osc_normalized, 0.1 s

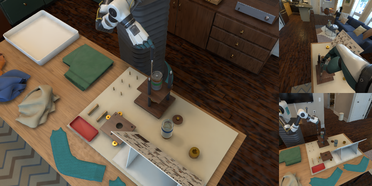R 557 -288 397, 14 49 -86, 98 -18 5, 4, tips 18 32 124, 16 58 126, 7 45 62, -11 43 56, -22 42 51. Base. Camera 1237 -745 1199, -49 27 -83, 53 85 -3

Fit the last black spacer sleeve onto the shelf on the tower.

[0.001, -0.001, -0.013, 0.000, 0.000, 0.000, 1.00, 0.000, 0.000, 0.000, 0.000, 0.000, 0.000, 0.000, 0.000, 0.000, 0.000, 0.000, 0.000, 0.000, 0.000, 0.000, 0.000, 0.000, 0.000]
